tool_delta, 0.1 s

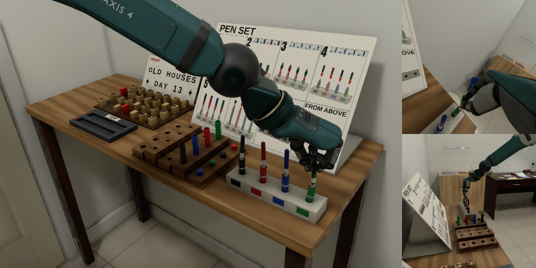R 174 346 486, 14 96 26, 92 -3 -38, 0, tips 15 39 124, 16 54 125, 7 45 63. Camera 1257, -3 48 87, 100 7 0

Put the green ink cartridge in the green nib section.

R498501500501506510500t501511496i502489496m500500500
